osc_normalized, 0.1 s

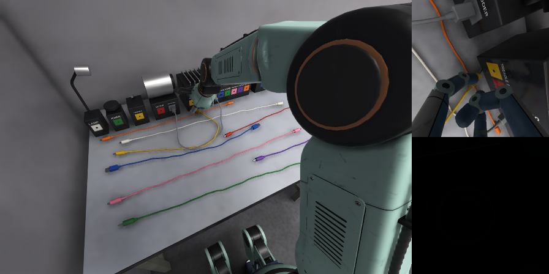R 616 17 47, 56 7 -83, 58 -75 32, 23, tips 0 -12 147, -18 -10 95, -22 13 146. Base. Camera 89 181 466, 62 -24 -75, -37 -93 0

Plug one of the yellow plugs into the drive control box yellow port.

[-0.002, -0.008, -0.014, -0.014, 0.018, 0.071, 0.69, 0.000, 0.000, 0.000, 0.000, 0.000, 0.000, 0.000, 0.000, 0.000, 0.000, 0.000, 0.000]
